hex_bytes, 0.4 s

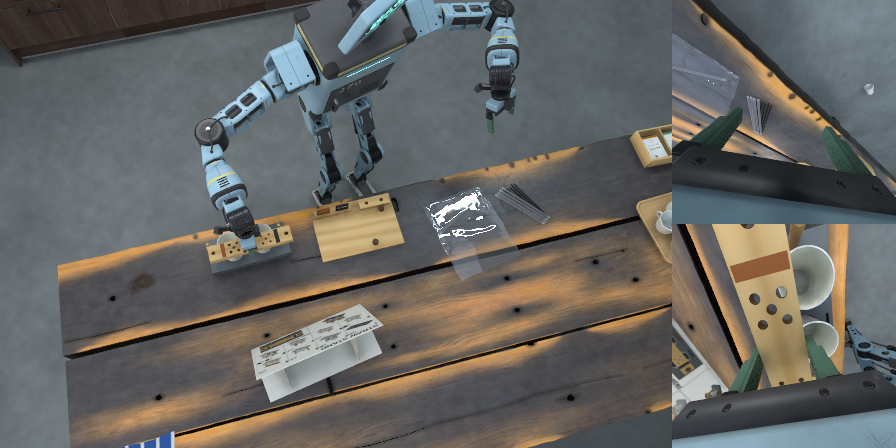R -293 1782 704, 0 100 1, -28 -1 96, 56. L 617 1744 1183, 24 94 -25, 71 1 71, 110. Base. Camera 2741, 0 92 40, 100 0 0

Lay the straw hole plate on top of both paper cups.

9417F180A800800800945800800800800800800000800800800
